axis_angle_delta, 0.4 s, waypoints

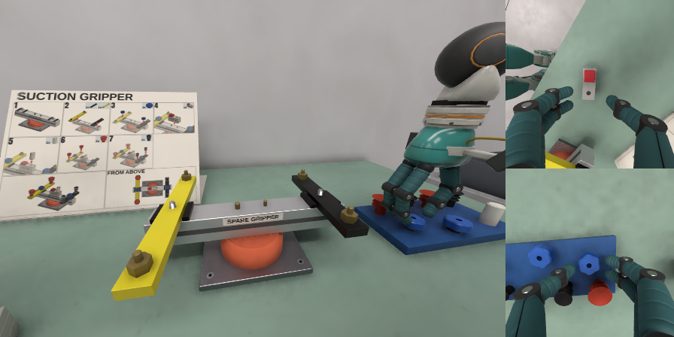R 309 -408 54, 0 1 -100, 28 96 0, 42, tips 0 -30 145, 12 30 146, -12 30 146. L 381 179 102, 0 0 -100, 95 32 0, 48, tips 0 33 146, 12 -32 147, -12 -32 147. Base. Head -24 20. Camera 193 -38 228, 86 -38 -34, -41 -91 0

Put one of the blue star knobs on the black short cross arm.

right position: -0.1 -0.1 -1.4; rotation: -0.24 -0.97 -0.09 0.4; gripper: 4.3; thumb: 0.0 -0.1 0.1; index: 0.0 0.0 0.0; middle: 0.0 0.0 0.1
left gripper: 4.8; thumb: 0.0 0.0 0.0; index: 0.0 0.0 0.0; middle: 0.0 0.0 0.0
base: 0.0 0.0 0.0
